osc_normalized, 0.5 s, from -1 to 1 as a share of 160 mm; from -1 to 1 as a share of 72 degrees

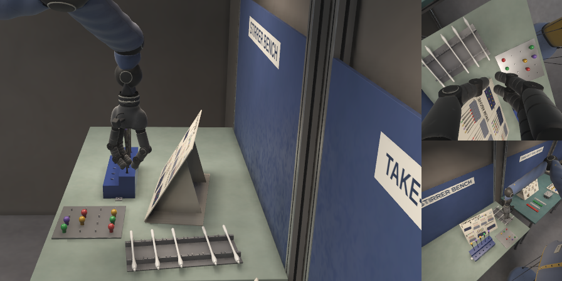R 621 -346 246, 0 0 -100, -69 72 0, 9, tips 0 -17 177, 15 15 178, -15 15 178. Base. Camera 268 -1819 866, 36 87 -34, 93 -37 3

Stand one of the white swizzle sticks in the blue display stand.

[-0.123, -0.596, -0.627, 0.001, 0.000, 0.337, 0.88, 0.000, 0.000, 0.000, 0.000, 0.000, 0.000, 0.000, 0.000, 0.000, 0.000, 0.000, 0.000]
